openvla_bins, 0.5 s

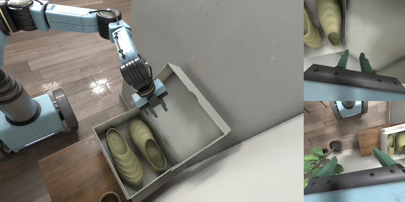R -452 4 318, -20 50 84, 82 -38 43, 110. L 30 38 667, 39 61 69, 84 -54 0, 34. Camera 1531, 20 -50 -84

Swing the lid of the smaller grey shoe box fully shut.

128 128 128 128 128 128 255 150 51 86 117 142 122 98
